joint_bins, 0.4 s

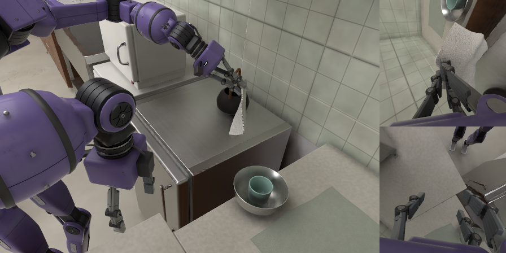R joints 86 66 -69 109 -87 88 -119, 499 -160 251, 0 0 -100, 0 100 0, 88. L joints 51 79 -44 102 46 -41 138, 691 346 272, 82 -7 -57, -57 5 -82, 4. Torso joints 537. Camera 693 -460 728, -16 76 -63, 98 21 0

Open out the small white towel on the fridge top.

128 128 128 128 128 128 128 176 128 128 128 128 128 128 128 11 128
